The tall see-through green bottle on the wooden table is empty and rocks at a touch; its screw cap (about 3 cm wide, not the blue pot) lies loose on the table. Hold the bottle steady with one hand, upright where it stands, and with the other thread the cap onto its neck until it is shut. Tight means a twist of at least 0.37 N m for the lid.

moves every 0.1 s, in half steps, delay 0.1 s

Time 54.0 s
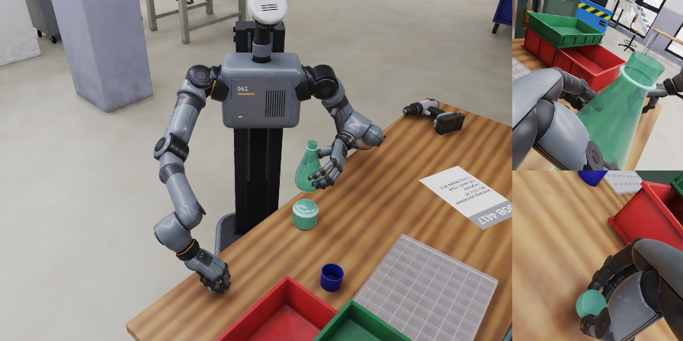C537 R472745439500600500595500468024t516525623i525567625m506564624r487542557e433697531 L542698510416552485483500599076t517502624i527415625m506405624r484410621e603729607

R519406517500482500500t504530489i499484495m500487494r500501500 Lt501484501i500507500m500505500r500502500
R524398524502480500500t505533487i499482494m500485493 Lt502467500i499515499m500510500r500504500
R529398531502478500500t506537485i498480493m500483492e494462487 Lt503454495i498522496m500513499r500506500
R533400534502476500500t506538484i498479493m500482492 Lt502458495i498523496r500507500e494504497
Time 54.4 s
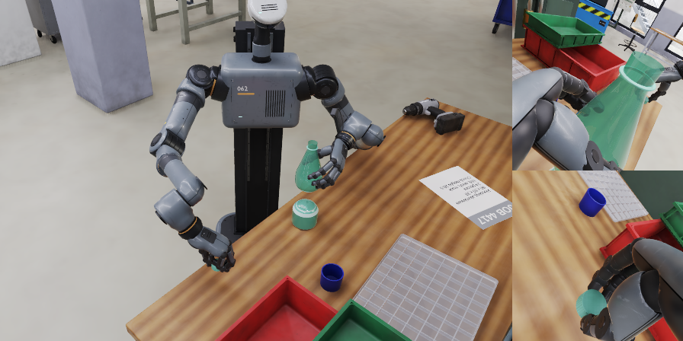C537 R475725443500600500598500480024t516525623i525567625m506564624r486543556e430692529 L542698510416552485483500599070t517499624i527417625m506408625r484410621e603729607

R535402536502476500500 Lt502459494i498525496m500513499
R538402537500478498500 Lm500513499r500507500
R540402539500478498500 Lm500513499
R540404541502478500500 Lr500507500
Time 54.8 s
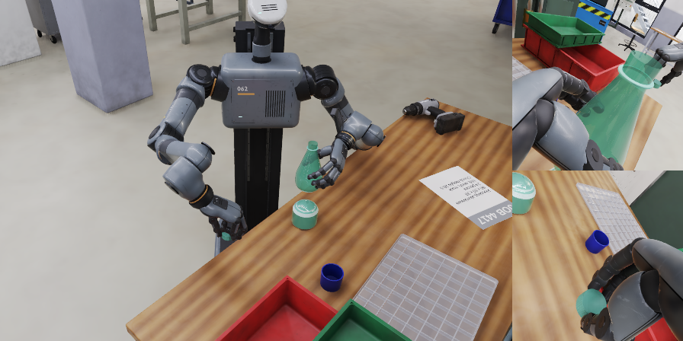C537 R483703450500600499600500497023t516526623i525567625m506564624r486543556e431684526 L542698510416552486483500599066t517495625i527418625m506409625r484412621e602729607

R542404541502478500500 L500502500
R542408541502476500500
R547412546502476500500t505534486i498480493m500483492e514438490 L500504500
R552420551500478500500t505535485i498479492e505436493 L500506500
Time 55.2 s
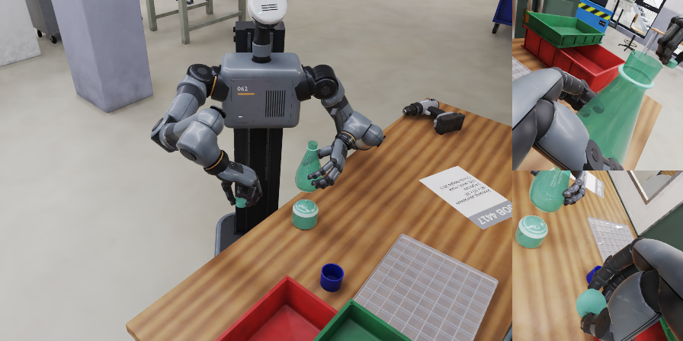C537 R492682460500600500599500515023t516526623i525567625m506564624r486543556e436675523 L542698510416552485483500599066t517495625i527418625m506409625r484412621e602729607

R557432558500478500500t505532488i498481494m500485493e509452495
R566446566502478500500t505531488e514460498 L500506500
R573464571502478498500t505532488e512470498
R575478573502478498500t504528490i499483494m500487494e519486497
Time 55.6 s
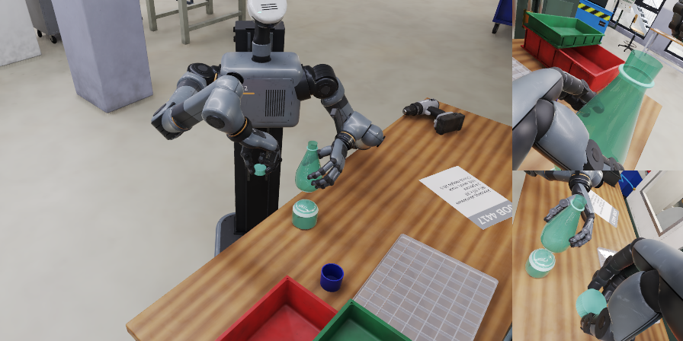C537 R505667473499600499595501532023t516526623i525567625m506564624r486543556e438663522 L542698510416551485483501599066t518495625i527418625m506409625r484412621e602729607

R577490576500478500500t504532488i498481493m500485493
R578500578500478500500t504531488
R578506578502478498500t504526491i499484495m500488495
R579508576502478498500
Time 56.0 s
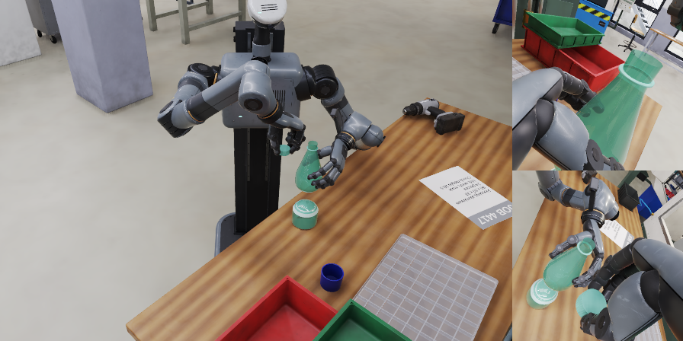C537 R522664490499600499588501548023t517526623i525567625m506564624r486543556e443661521 L542698510416552485483501599066t518495625i527417625m506409625r484412621e602729607

R572508569500482500500t504527491
R563504561500486500500
R548504551500492498500 Lt500460493i498525495
R535504536
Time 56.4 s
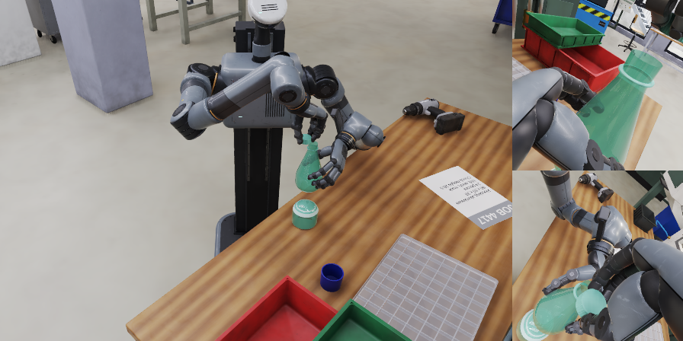C537 R538665506499600500580501560024t517525623i525567625m506564624r486543556e453663521 L543698510416551485483501599066t518495625i527417625m506409625r484412621e602729607

R517502517t503527491
hold
hold
hold
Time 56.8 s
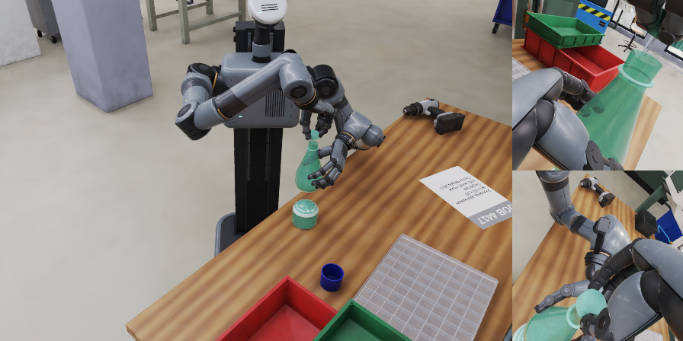C537 R542665511500600500580500561024t517525623i525567625m506564624r486543556e455663521 L542698510416551485483501599066t518495624i527418625m506409625r484412621e602729607

hold
R503502494
R506506491
R505510495
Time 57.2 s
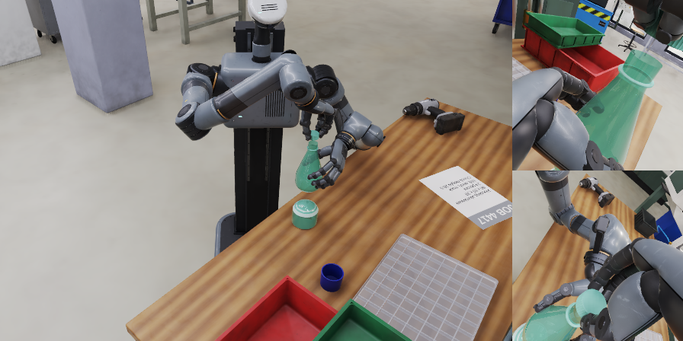C537 R543666510500600500580500561024t517525623i525567625m506564624r486543556e455663521 L542698510416551485483501599066t518495624i527418625m506409625r484412621e602729607

R502514498
R500514500
R500512498
R500512498
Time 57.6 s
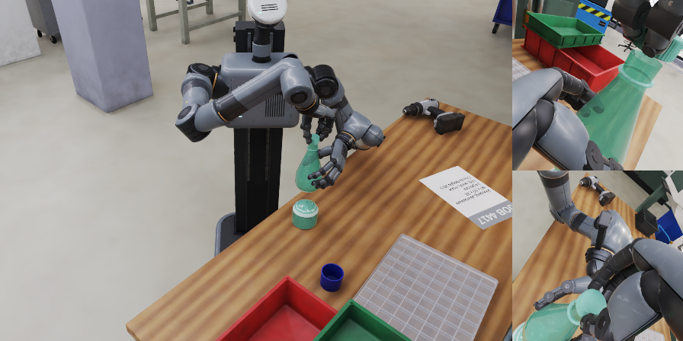C537 R543668510500600500579500561024t517525623i525567625m506564624r486543556e455665521 L542698510416551485483501599066t518495624i527418625m506409625r484412621e602729607

R500512500
R500510500
R500510500 Lt499461494
R500510500
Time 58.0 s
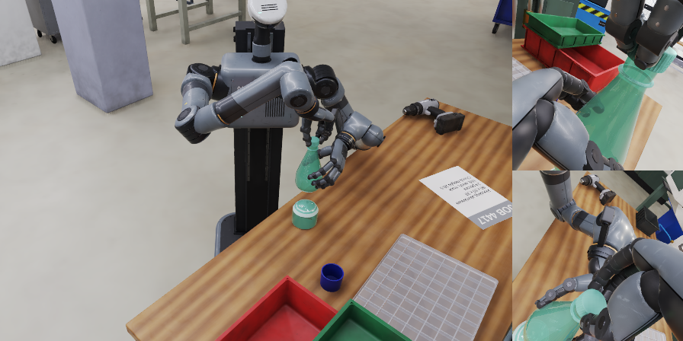C537 R543671510500600500580500561024t517525623i525567625m506564624r486543556e455666521 L542698510416551485483501599066t518495624i527418625m506409625r484412621e602729607

R500510498
hold
hold
R500502498500538500500e464498500
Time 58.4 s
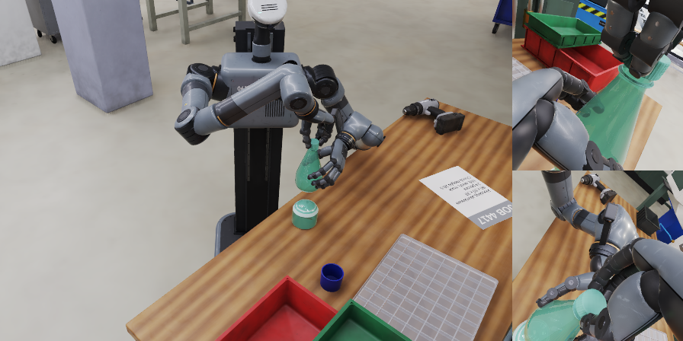C537 R543672509500600500580500561024t517525623i525567625m506564624r486543556e454667521 L542698510416551485483500599066t517495624i527418625m506409625r484412621e602729607

R498502498500578500500
R496502499500592500500t504529490i499483494m500487494
R496502499500592500500t504532488i498481494m500485494
R500502500500592500500t505536485i498480492m500484492
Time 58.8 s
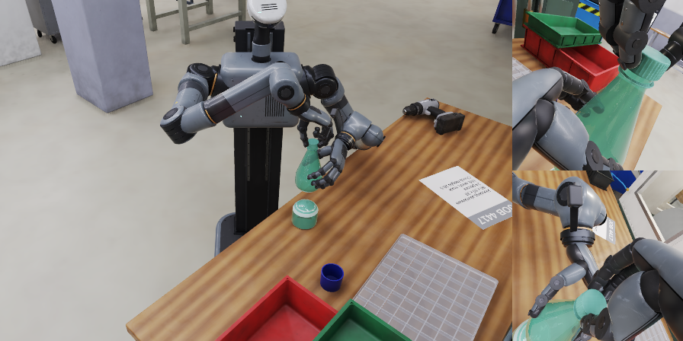C537 R543672509500600500600500509024t516525623i525567624m506563624r486543556e444667521 L542698510416552485483500599066t517495624i527418625m506409625r484412621e602729607

R502502500500592500500t505538484i498479492m500483492
R500502500500592500500t506538484
R498502500500592500500 L500506500500500500500
R500502500500592500500
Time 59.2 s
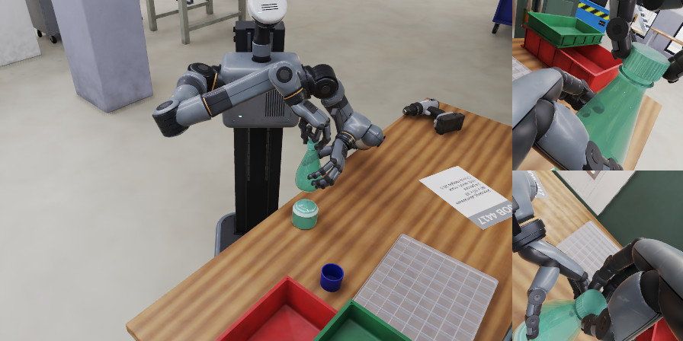C537 R542672509500600500576500435023t515525623i525566624m506563624r486543556e439660522 L542698510415551486483500599066t517495624i527418625m506409625r484412621e602729607

R502502500500592500500
R502502500500592500500e550444502
R502502500500592500500e550402516
R500502500502594500500e553374533
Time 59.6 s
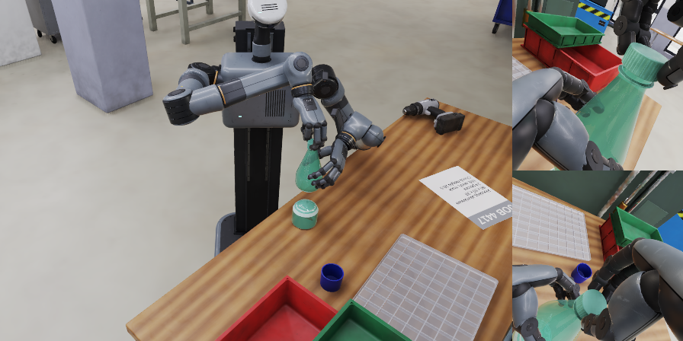C537 R542673510500600500525500403023t515525623i525566624m506563624r486543556e447652522 L543698510415551486483500599066t517495624i527418625m506409625r484412621e602729607

R500502500502594500500e563372549
R500502500502592500500e573380563
R500502498500590500500e579396572
R500500498500576500500e570430564
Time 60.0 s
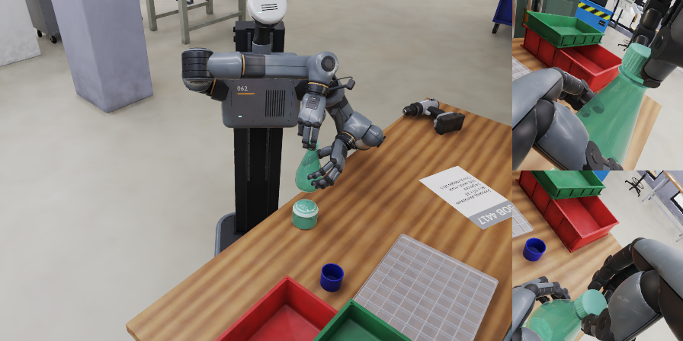C537 R542673510500600500455500410023t515525623i525566624m506563624r486543556e460625532 L542698510415551486483500599066t517495624i527418625m506409625r484412621e602729607

R500500498500556500500t506530490i499484495m500487495e557458550
R500500498500530500500t502511498i500495499m500495499
Rt500499500i500501500m500501500
R500500498t500499500i500501500m500501500
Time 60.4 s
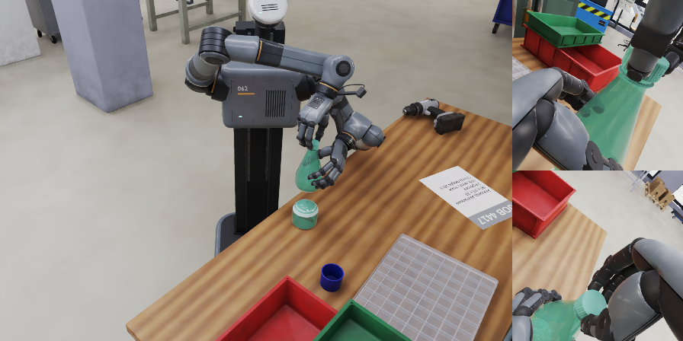C537 R542673510500600500427500432025t515524624i525567624m506564625r486543556e472614543 L542698510415551486483500599066t517495624i527418625m506409625r484412621e602729607

Rt500499500i500502500m500502500
Rt500499500i500502500m500502500
Rt500496499i501506500m500508499r500499502
Rt501495499i501507500m500510499r500499505
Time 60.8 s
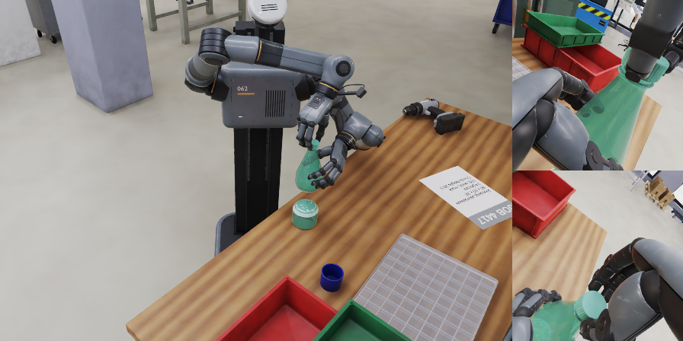C537 R542673510500600500427500431030t515521624i526569624m506566625r486543556e472614543 L543698510415551486483500599066t517495624i527418625m506409625r484412621e602729607

Rt502496500i500505500m500508500r500499505
Rt502499501r500499505
Rt501501501r500499505
Rr500499504
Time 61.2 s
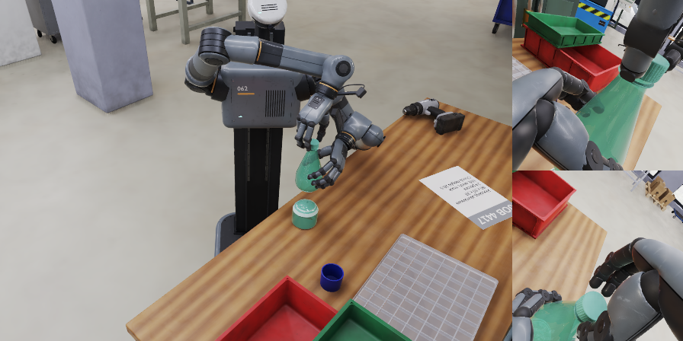C537 R542673510500600500427500431042t517517624i526575624m506575624r487541563e472614543 L542698510415551486483500599066t517495624i527418625m506409625r484412621e602729607

Rr500499503
hold
hold
R500502498t500498499i500503500m500503500e503492507
R501502496500494500500e500484514
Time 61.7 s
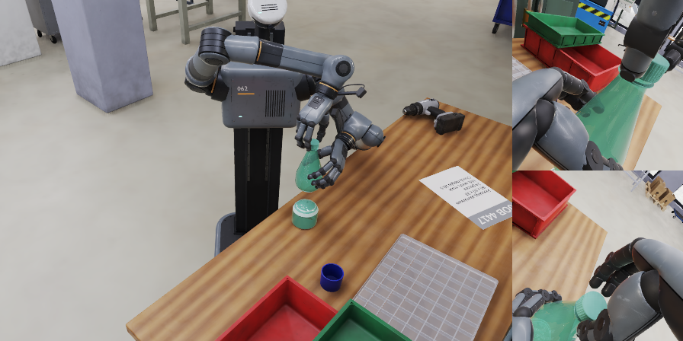C537 R542673510500600500427500431041t517518624i526575624m506575624r487540566e472614543 L542698510415551485483500599066t517495624i527418625m506409625r484412621e602729607

R503502496500458500500t500498500e472480510
R502502498500422500500
R500500500500406500500
R500500500500402500500
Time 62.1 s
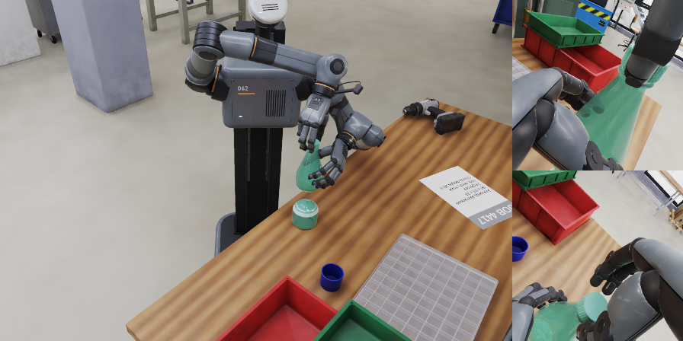C537 R543673510500600500451500413046t517516624i526578624m506578624r487540566e465611544 L543698510415551485483500599066t517495624i527418625m506409625r484412621e602729607

R500502500502402500500
R502502500502402498500
R502500500500402498500
R502500500500402498500e426546482
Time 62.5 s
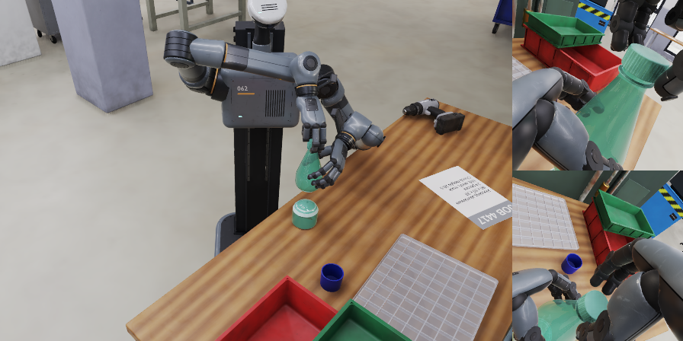C537 R543673510499600500524500403046t517516624i526578624m506578624r487540566e445616538 L543698510415551486483500599066t517495624i527418625m506409625r484412621e602729607

R500502500502402498500
R500500500502402500500
R500500500500402500500
R502500498500404498500
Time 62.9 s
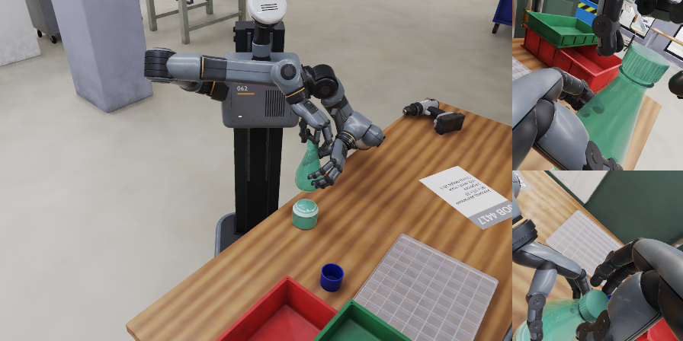C537 R543673510499600500584501446046t517516624i526578624m506578624r487540566e432627534 L542698510415551485483500599066t517495624i527418625m506409625r484412621e602729607

R502500498502404498500
R500500498502406500500t500503500i500498500m500498500e536558467
R500502500502420500500t500504499i500499500m500499500
R502500500502440500500t501512498i500495500m500495499r500500498
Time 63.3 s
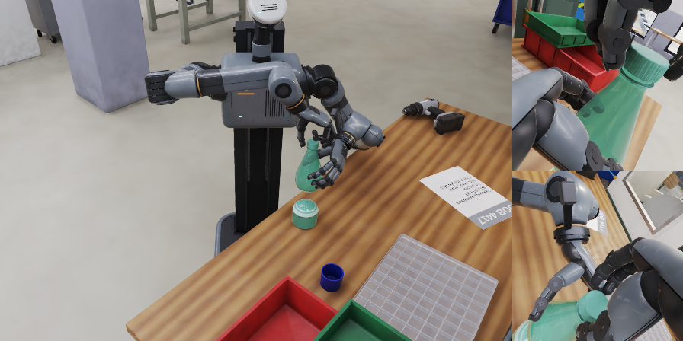C537 R543673510500600499599501515045t517516624i526578624m506578624r487540566e435640527 L542698510415551485483500599066t517495624i527418625m506409625r484412621e602729607

R500500500502466500500t500501500i500500501m500499500r500500501
Rt500507500i500496500m500496500r500500499
Rt499495501i500501500m500500501r500500501
Rt500500501i500497500m500498501
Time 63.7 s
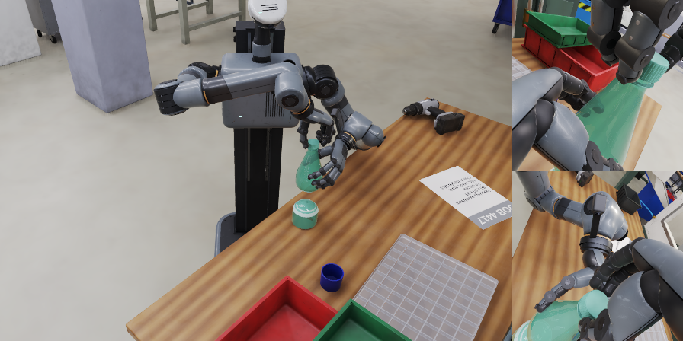C537 R543673510500600500590500543037t517522623i526575625m506575624r487540566e440645524 L543698510415551486483500599066t517495624i527418625m506409625r484412621e602729607

Rt500498500i500495500m500496500
Rm500495500 Lt501461494i499524496r500507500
Ri499495500m500495500
Ri500495500m500495500
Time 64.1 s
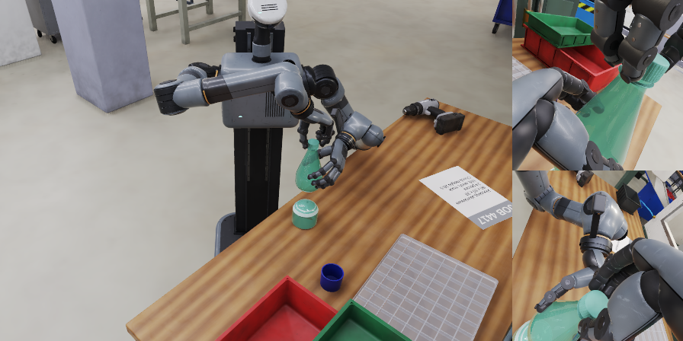C537 R543673510500600500591500542033t517521624i526570625m506571625r487540566e440645524 L543698510415551486483500599066t517495624i527418625m506409625r484412621e602729607

Ri500495500m500495500
Ri500497500m500495500
Rt500507499i500496499m500497499
Rt502523495i499489497m500491496r500500498
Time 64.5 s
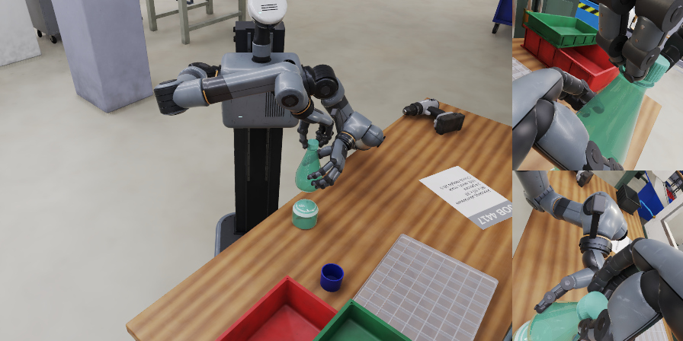C537 R543673510500600500591500542029t517520623i525566625m506566625r487540566e440645524 L542698510415551485483500599066t517495624i527418625m506409625r484412621e602729607

Rt504536488i499483494m500484492r500500497
R500500500500506500500t503528491i499486495m500487494
R500500498500538500500t503528491i499484495m500485494r500500497e472476512
R500500498500570500500r500500497
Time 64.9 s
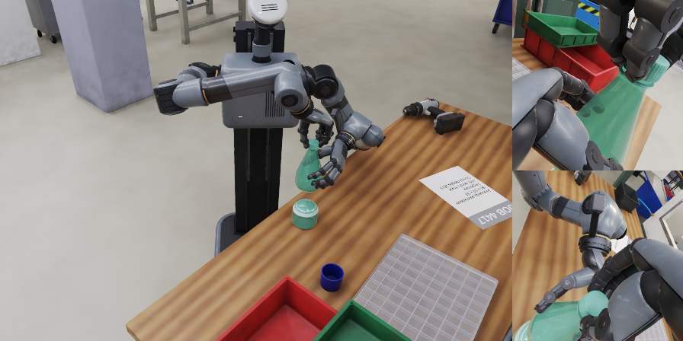C537 R543673510500600500593500537025t516524623i525565625m506565624r487540564e440645524 L543698510415551486483500599066t517495624i527418625m506409625r484412621e602729607

R500500500500582500500t504530490i499483494m500484493
R500500500498586498500t504534487i498481493m500483492r500500497e468438535
R502500498498586498500t505537485i498479492m500481491
R502500498500586500500t505539484i498478492m500480491r500501497
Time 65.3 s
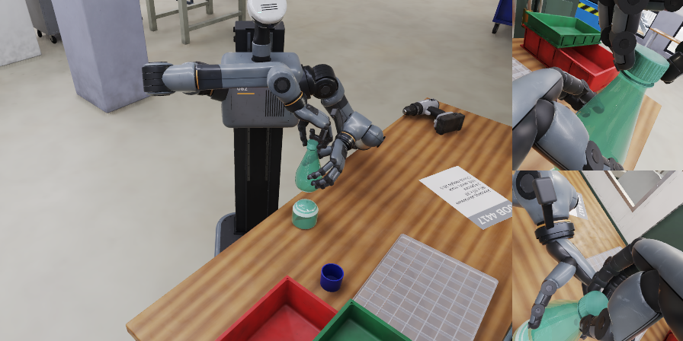C537 R543673510500600500597500475024t516524623i525565625m506565624r487540560e431634530 L542698510415551486483500599066t517495624i527418625m506409625r484412621e602729607

R500500498500586500500
R500500498500586500500r500501498e533448524
R500500498500586500500
R500500498498586500500
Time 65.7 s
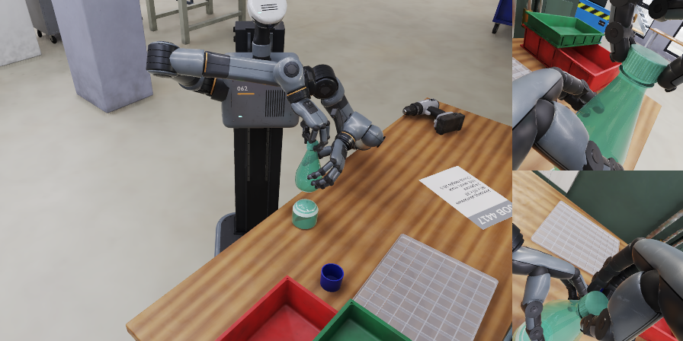C537 R543673510500600501562501421024t515524623i525564625m506565625r487541557e435622536 L542698510415551486483500599066t517495624i527418625m506409625r484412621e602729607

R500500498498588500500t508536486i498481493m500481491r500501499e570458520
R499500496500584500500t511540483i498480492m500479489
R498498498500570500500m500479490
R498498498500554502500t515540484i499482493 Lt499461494i499524496r499507500
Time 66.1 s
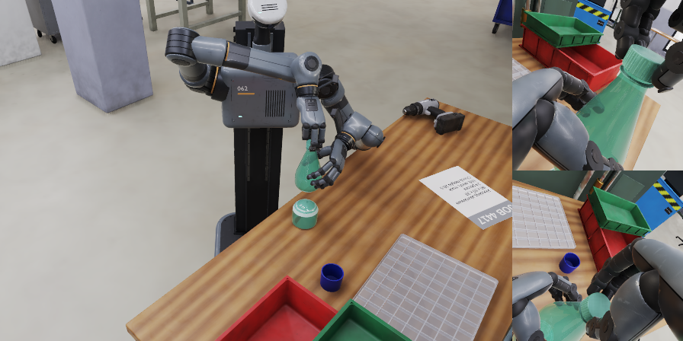C537 R543674510501600500503500400023t508524622i525562624m506565625r486542556e449614540 L542698510415551486484500599066t517495624i527418625m506409625r484412621e602729607

R496498497500530502500t518540484
R496498499500512500500 Lt500461494i499524496r499507500
Rt520540483 Li499524496r499507500
Li499524496r499507500
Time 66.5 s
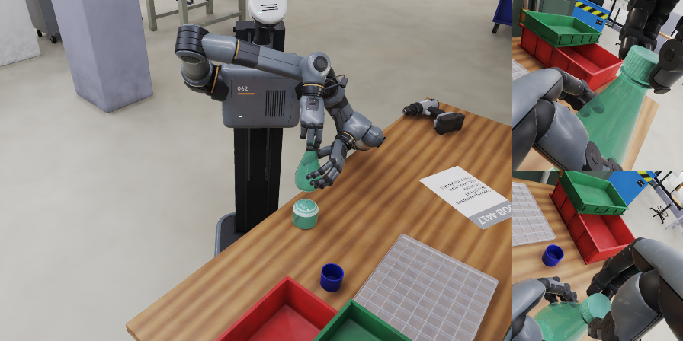C537 R543674510500600499485499401023t507524622i525561624m506565625r486542556e455612541 L542698510415551487485500599066t516495624i527418625m506409625r484412621e602729607

Rt515531491i499487496m500484493 Li499524495r499507500
Rt505511498i500496499m500494498 Li499524495r499507500
Rt499500500i500501500m500501500 Lt501461494i499524495r499507500
Rt500499500 Li499524496r499506500
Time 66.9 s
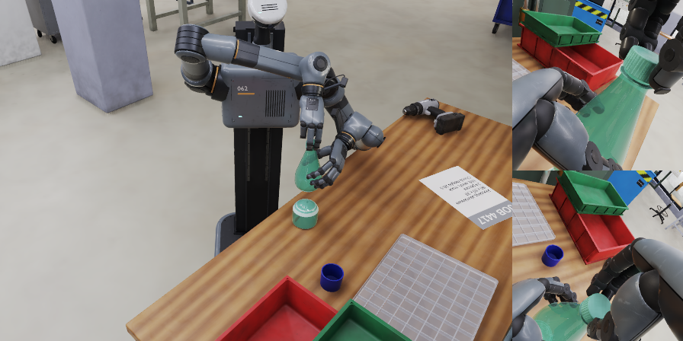C537 R543674510500600499485499401024t507523623i525561624m506566625r486542556e455612541 L542698510415551487485500599066t516496624i527418625m506409625r484412621e602729607

Rt500499500i500501500m500502500 Li499523496r499506500
Rt501499500i500501500m500503500 Li499523496r499506500
R502500500t502497500i501506500m500506500r500499502 Li499523496r499506500
Rt507492500i501513499m500510500r500499505 Li499523496r499506500
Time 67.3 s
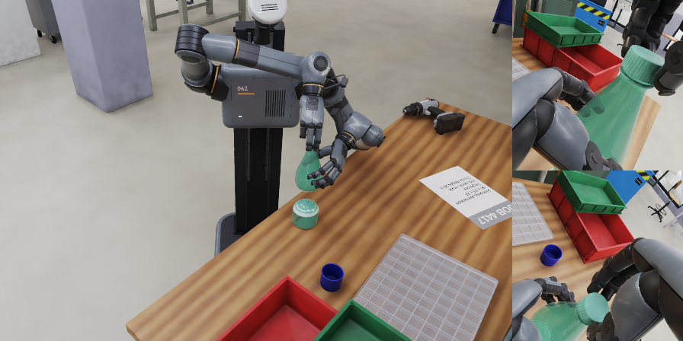C537 R543673509500600499484499401030t507520623i525565625m506568625r486542556e455612541 L542698510415551486484500599066t517496624i527418625m506409625r484412621e602729607

Rt508489500i502519499m500514499r500500506 Li499523496r499506500
Rt507492501i501514500m500511500r500499506 Li499523496r499506500
Ri501507501m500506500r500499505 Lt501461494i499523496r499506500
Rr500499504 Li499523496r499506500
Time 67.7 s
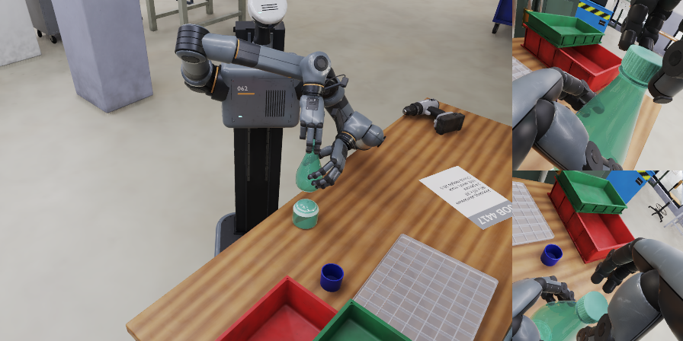C537 R543673510500600499484500401056t515510623i527583624m506582625r487541563e456612541 L543698510415551486483500599066t517496624i527418625m506409625r484412621e602729607

Ri500499500 Li499523496r499506500
Rt501501500 Li499523496r499506500
Li499523496r499506500
Li499523496r499506500
Li499523496r499506500
Li499523496r499506500
R500496498 Li499523496r499506500
R500474498 L498504500i499523496r499506500
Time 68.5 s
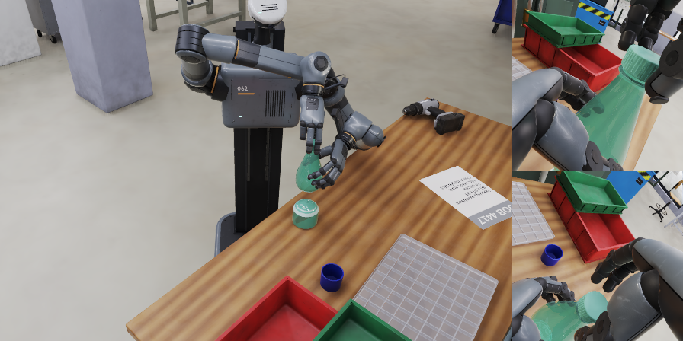C537 R543673510500600500484500401056t517510624i527583625m506583625r487541566e456612541 L543698510415551486483500599066t517496624i527418625m506409625r484412621e602729607

R498450500e495482515 L498502500t501470497i499518497m500509499r499505500
R493436507e488478520 L498500500t500490500i500506500m500503500r500502500
R486432514498500498500e478480521 Lt500501500i500499500m500499500r500499500
R469442527491500490500 L500498500i500498500r500498500
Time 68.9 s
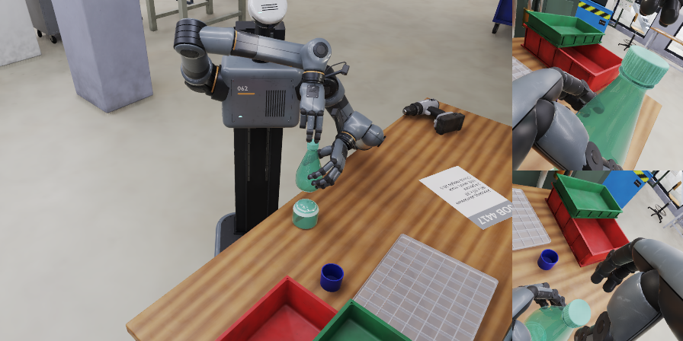C537 R542662511501600499484499401056t517510624i527583625m506583625r487541566e454609544 L543698510415551486483500599068t517497624i527418625m506409625r484412621e602729607

R454460543486500486500 Lt500500501i500498500m500498500r500498500
R445474552485500483500 Lt500500501i500498500m500498500r500498500
R442484555485500483500 Lt500504500i501493500m500495500r499494500
R442490557484500485500 Lt500511498i502482499m500490500r499490500
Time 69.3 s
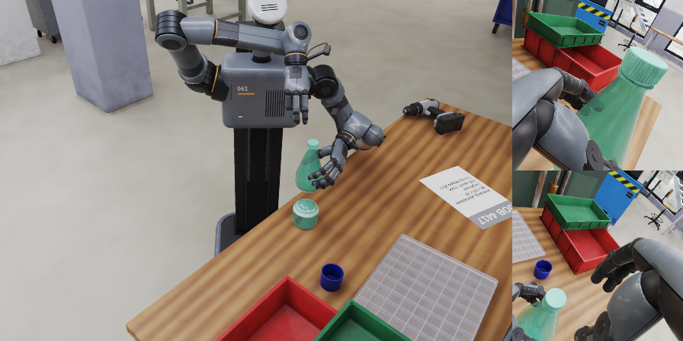C537 R532654520512599489484491402056t517510624i527583625m506583625r487541566e441606550 L543698510415551486483500599074t517500624i527414625m506406625r483409621e602729607

R444492554484500485500 Lt500513497i502481498m500488500r499485500
R451492549488500486500e435500540
R461494540492500488500e449502536 L502500500t500504499
R478496523495500495500 L524496504
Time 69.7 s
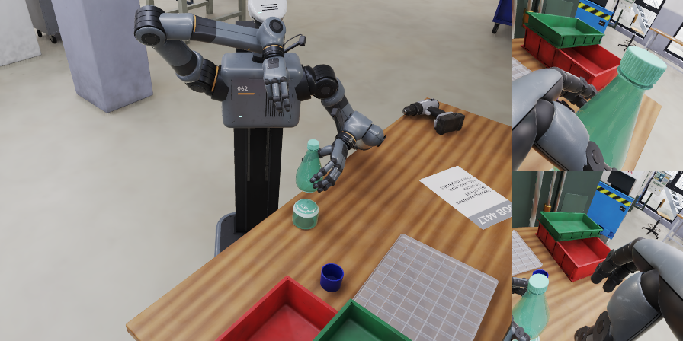C537 R521651530524595478482482403056t517510624i527583625m506583625r487541566e424605558 L543698510415551486483500599096t517512622i529395623m506394625r482393621e602729607

L549492508
L565486509
L571482510e506494513
L571480512
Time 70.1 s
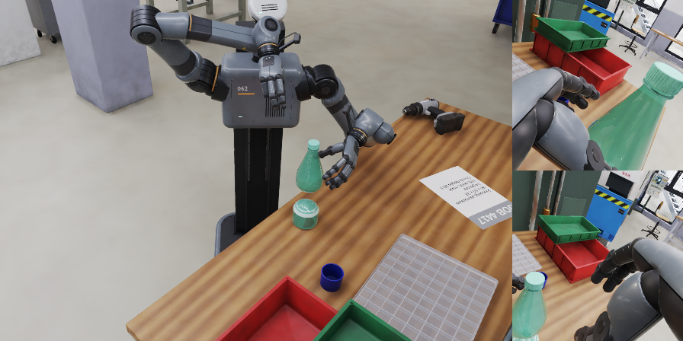C537 R520651532525594476482480404056t517510624i527583625m506583625r487541566e420606560 L554696512416552485483500599096t517513622i529394623m506393625r482393621e604728610

L567476513
L567472511
R500500500 L565470509
L557472510
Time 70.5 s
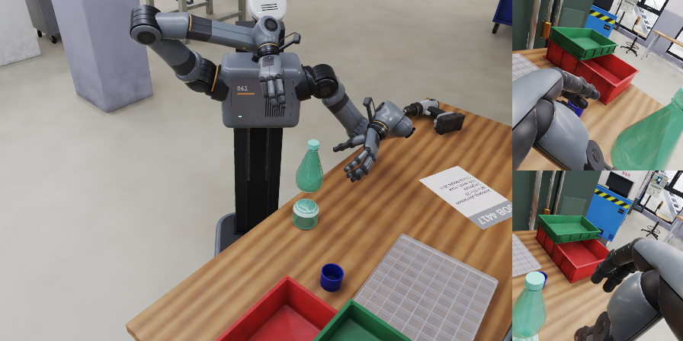C537 R519651532525594476482480404056t517510624i527583625m506583625r487541566e420606560 L569690515416552486483500599096t517513622i529394623m506393625r482393621e607725612

L545478508
L524486504
hold
hold
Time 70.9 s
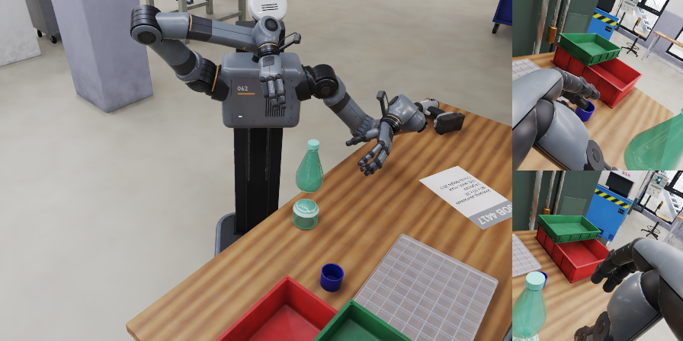C537 R519651532524594476482480404056t517510624i527583625m506583625r487541566e420606560 L577686516416552486483500599096t517513622i529394623m506393625r482393621e610723611

L500500500
hold
hold
hold
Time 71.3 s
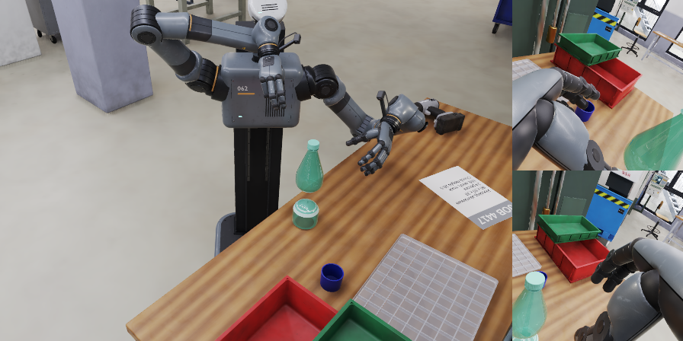C537 R519651532524594476482480404056t517510624i527583625m506583625r487541566e420606560 L577686516416552486483500599096t517513622i529394623m506393625r482393621e610723611

hold
hold
hold
